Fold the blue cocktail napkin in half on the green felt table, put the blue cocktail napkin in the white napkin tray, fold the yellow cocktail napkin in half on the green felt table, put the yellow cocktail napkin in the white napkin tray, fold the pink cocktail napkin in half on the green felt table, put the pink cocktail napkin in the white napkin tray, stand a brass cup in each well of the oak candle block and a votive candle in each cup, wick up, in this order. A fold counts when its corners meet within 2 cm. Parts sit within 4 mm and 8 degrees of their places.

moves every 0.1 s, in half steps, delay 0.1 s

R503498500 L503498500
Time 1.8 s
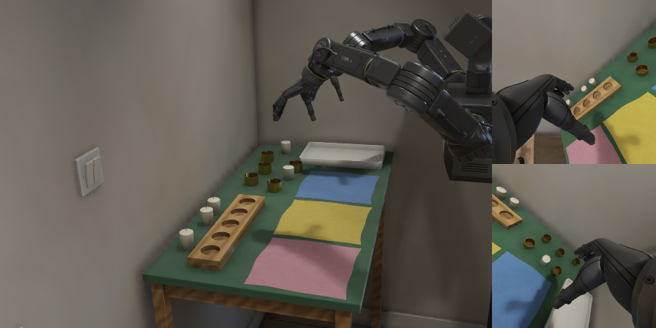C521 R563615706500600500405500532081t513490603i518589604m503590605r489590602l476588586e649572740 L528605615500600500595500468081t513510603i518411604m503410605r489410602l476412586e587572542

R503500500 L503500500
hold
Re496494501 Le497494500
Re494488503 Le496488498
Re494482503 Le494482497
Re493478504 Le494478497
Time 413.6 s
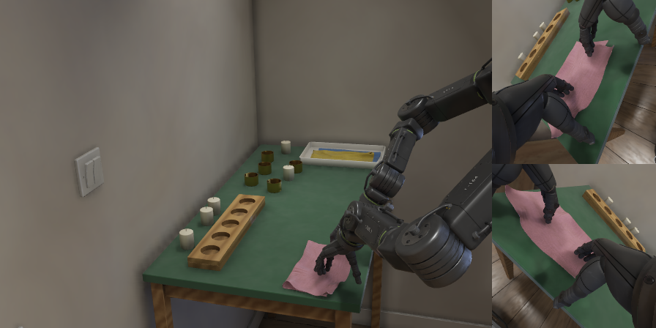C521 R561684569509599493402510515081t513490603i518589604m504590605r490590602l477585587e619612630 L548684538511599495565489425081t513510603i518411604m503411605r490410602l477412586e571619450

L503502500
hold
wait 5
R503500500 L501500499
R503502500 L501502499
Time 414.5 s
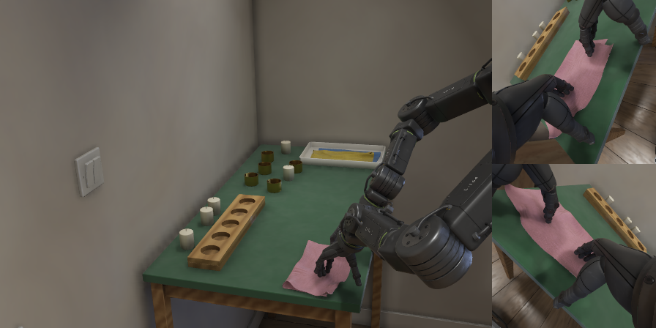C521 R561684569509599493402510515081t513490603i518589604m504590605r490590602l477586587e619613629 L548684538511599495565490425081t513510603i518411604m503411605r490410602l477412586e571619450

hold
R501502499 L503502500
R501502499 L503502500
R501502499
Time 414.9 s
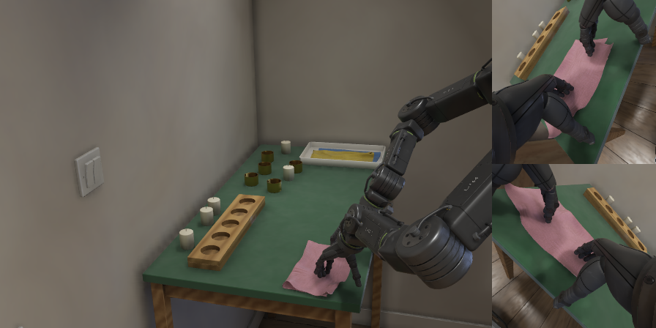C521 R562685569509599493402510515081t513490603i518589604m504590605r490590602l477586587e619613629 L548685538511599495565490425081t513510603i518411604m503411605r490410602l477412586e571619450

R503502500 L503502500
R503502500
hold
R500502503 L501500501
R497502506 L500500503
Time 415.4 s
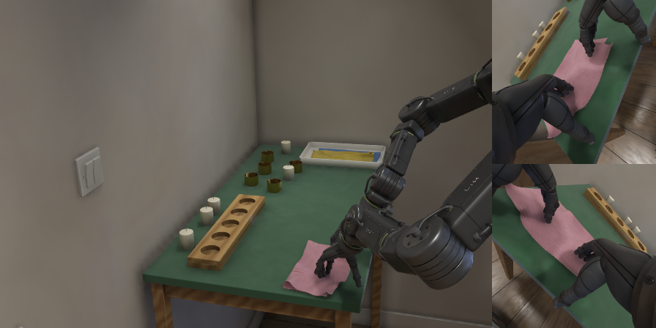C521 R562685569509599493402510515081t513490603i518589604m503590605r490590602l477587586e619613629 L548685538510599496565490425081t513510603i518411604m503410605r490410602l477412586e571620450

R494502511 L497500506
R491502514 L495502507m501500501
R491502517 L494502508
R489502518 L494502511m501498500
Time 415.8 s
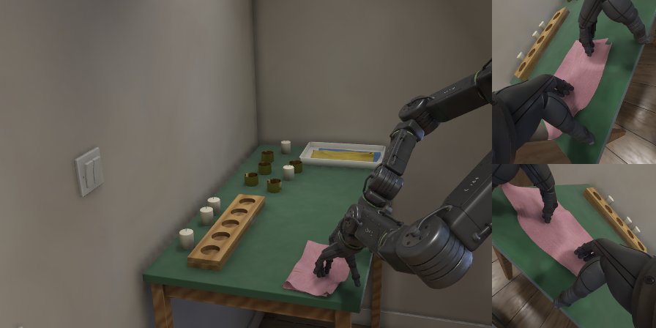C521 R560685570509599493402510515081t513490603i518589604m504588605r490590602l477587586e619613630 L548685539510599496565490425081t513510603i518411604m503413606r490410602l477412586e571620451

R489504518m499502500 L494502511m501496500
R488504516m498502500 L493502510
R491504517m498503500 L494502508m501495499
R491504517 L494502508m500495499
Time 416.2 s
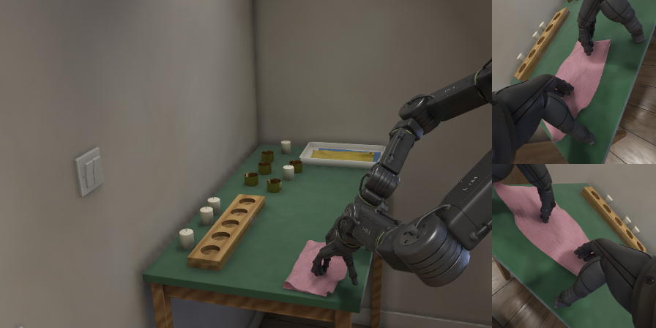C521 R558685573508599493402509515081t513490603i518589604m504588605r490590602l477587586e619612630 L546685540510599496565490425081t513510603i518411604m504412606r490410602l477412586e571620453

R489504518 L495502510
R489504518 L495502510
R492502515m498504500 L495502507
R494504511 L497502506
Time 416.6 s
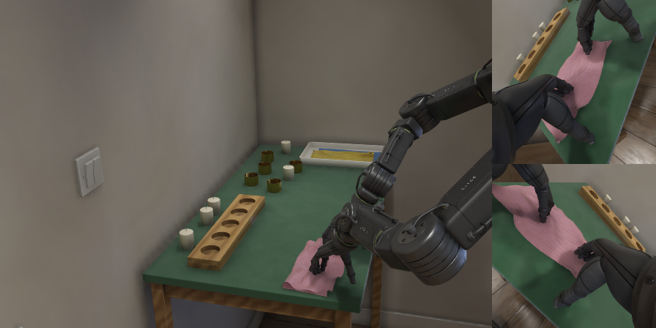C521 R557685575508599493402509515081t513490603i518589604m504589605r490590602l477587586e619611631 L545685542510599496565490425081t513510603i518411604m504410605r490410602l477412586e570620454

R497502508 Lm499498500
hold
R500502503500500497500
L500502500
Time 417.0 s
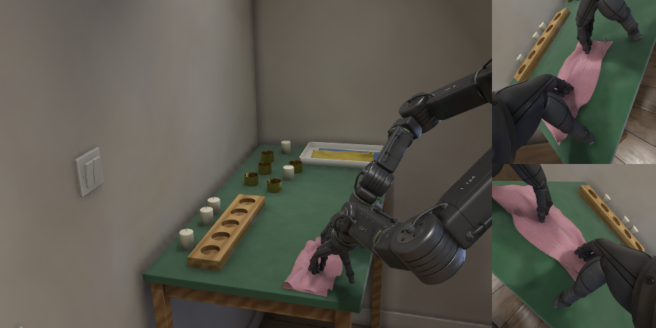C521 R556685576508599493402509515081t513490603i518589604m503590605r490590602l477587586e619611631 L545685542510599496565490425081t513510603i518411604m504410605r490410602l477412586e570620455

hold
hold
Lm499499500
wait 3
Rm498502500
Lm499499501
Rm499501501
hold
hold
R500504503
Rm499501500 Lm500499500
hold
Lm500499499
hold
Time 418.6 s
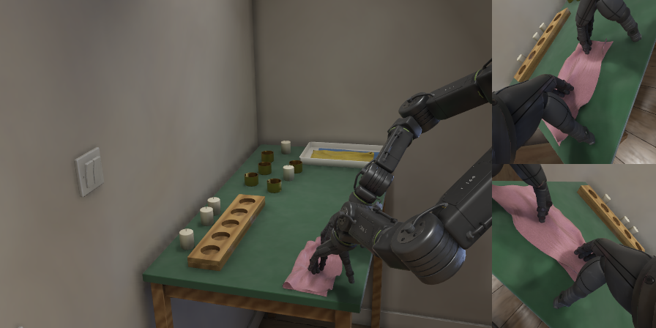C521 R556685576509599493402509515081t513490603i518589604m503589606r490590602l477587586e619611631 L545685542510599496565490425081t513510603i518411604m504410605r490410602l477412586e570620455

hold
Rm499502499 Lm499500500
hold
hold
hold
hold
hold
Lm499500501
hold
hold
hold
hold
Rm499501501
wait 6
Lm499500500
hold
hold
hold
Rm500501500
hold
hold
hold
Rm499501500
hold
hold
hold
Lm500500499
hold
Lm500501500
Lm500500501
hold
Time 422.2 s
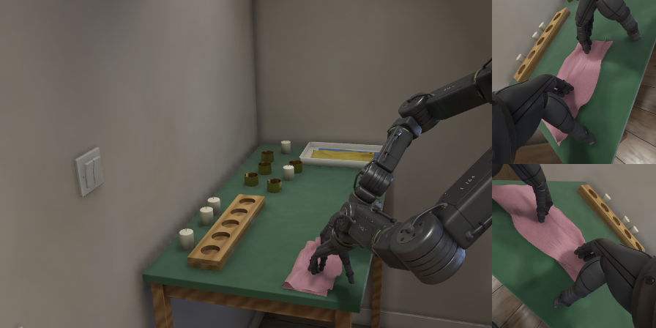C521 R556685576509599493402510515081t513490603i518589604m504589605r490590602l477587586e619611631 L545685542510599496565490425081t513510603i518411604m504410605r490410602l477412586e570620455

Rm498502500
hold
Lm499501501
hold
hold
hold
Rm499501500
hold
hold
hold
hold
hold
Lm499501500
hold
hold
hold
hold
hold
hold
Rm499501501
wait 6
Rm499502500
L500498500500500500500
L501492499499500499500
L500488494499502499500
L498482489497506497500
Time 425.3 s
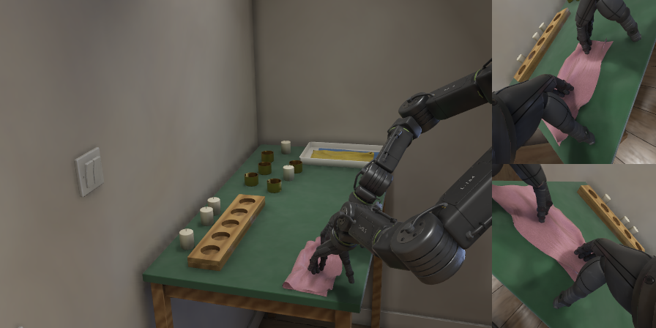C521 R556685576509599493402509515081t513490603i518589604m503590606r490590602l477587586e619611631 L545685542510599496565490425081t513510603i518411604m503411605r490410602l477412586e570620455

Rm499502499 L495480480497510497500m501499500
L493484471497514497500
L493490466497516497500
L492494461497518497500
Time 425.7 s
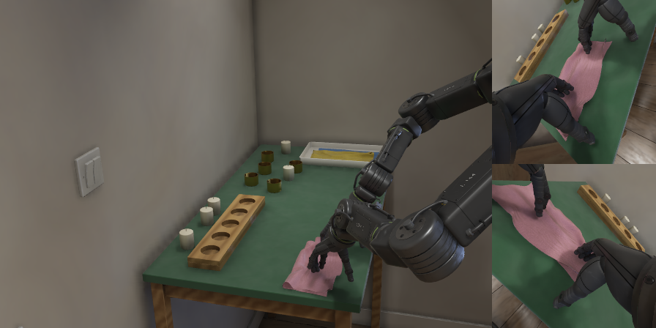C521 R556685576509599493402510515081t513490603i518589604m503590605r490590602l477587586e619611631 L544682539511599494561488422081t513510603i518411604m503411605r490410602l477412586e569617452

L493496460497518497500
L495498459497518497500
L496500460499516499500
L499502460499516499500
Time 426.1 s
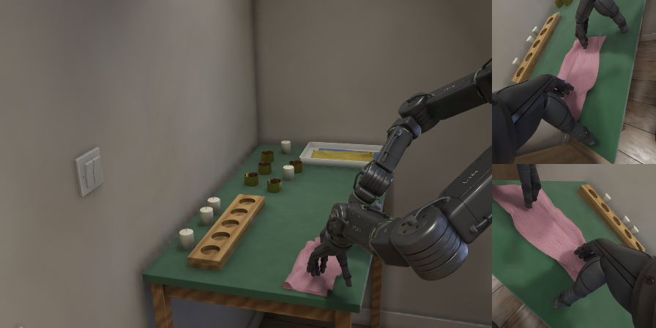C521 R556685576509599493402510515081t513490603i518589604m503590605r490590602l477587586e619611631 L543682533512599491553486416081t513510603i518411604m504410605r490410602l477412586e568613448

L502506460500514500500
Rm500502501 L507510463500512500500
L511512462500510500500
L516512464
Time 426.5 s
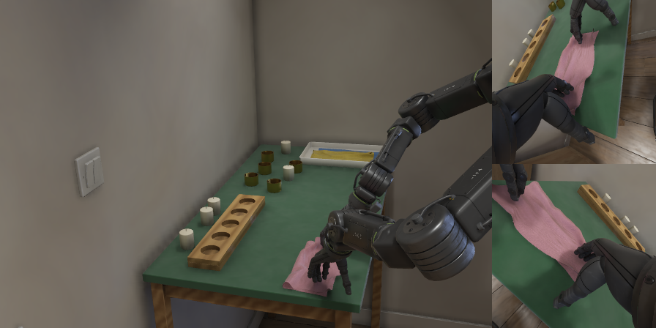C521 R556685576509599493402510515081t513490603i518589604m503590605r490590602l477587586e619611631 L542683526511599490546486412081t513510603i518411604m504410605r490410602l477412586e569611443

L517508462
L518506467
L515504470
Rm499502500 L514502477
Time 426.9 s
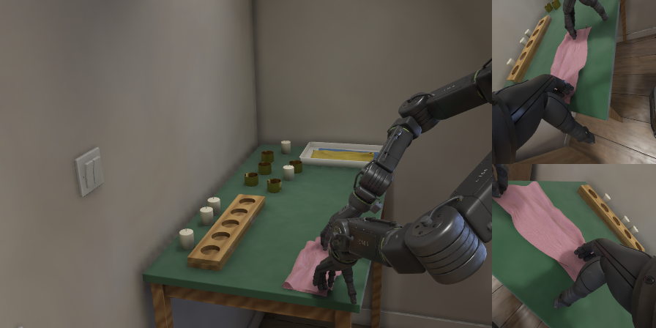C521 R556685576509599493402510515081t513490603i518589604m504590606r490590602l477587586e619611631 L545684520511599490543486411081t513510603i518411604m504410605r490410602l477412586e571610438

L509502483
L507500490
hold
Lm500501500
